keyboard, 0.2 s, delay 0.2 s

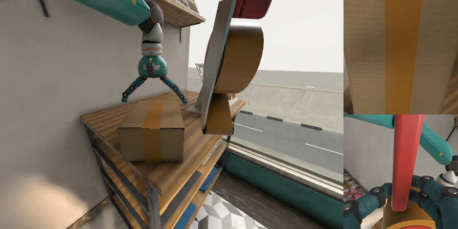R 98 -78 174, -97 17 17, 9 -41 91, 16, tips 0 -18 145, 12 16 146, -12 13 146. L -58 131 386, 0 100 0, -100 0 -1, 126, tips 0 102 126, 12 -101 129, -12 -102 129. Base. Head 8 24. Camera 271, 0 41 91, 100 0 0

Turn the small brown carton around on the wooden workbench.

R> x15 L> f11
